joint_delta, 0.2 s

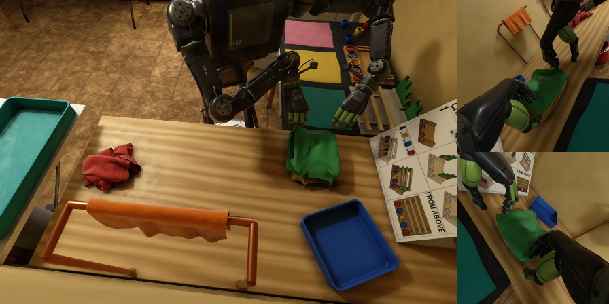R joints 56 -5 -88 109 14 -114 94, 346 120 102, 11 0 -99, 99 0 11, 35, tips 15 22 124, 21 72 125, 4 72 125, -13 73 122, -28 74 109. L joints 56 82 -78 110 131 -31 -68, 413 266 106, 16 -27 -95, -47 83 -31, 35, tips 15 -22 124, 21 -72 125, 4 -72 125, -13 -72 122, -28 -75 109. Torso joints 438. Base. Camera 806 -324 812, -49 17 -86, 33 94 0

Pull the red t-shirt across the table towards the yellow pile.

R502499504502503496498501t500501500i500500500m500499500r500500500l500500500 L501501502500501497501501t500500500i500500500m500501500r500500500l500500500 B500500500
